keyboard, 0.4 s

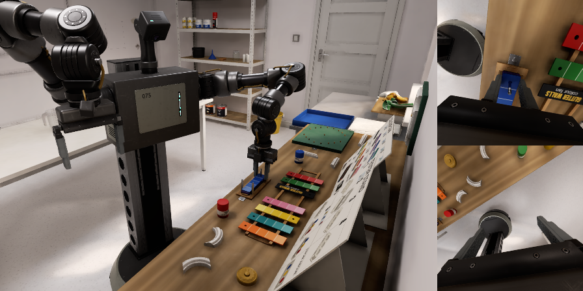R -285 288 610, 0 100 0, -77 0 -63, 110. L 173 592 1059, 0 100 0, 84 0 -55, 35. Base. Camera 622, 0 40 92, 100 0 0

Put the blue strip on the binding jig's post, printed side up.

L> f1 z13
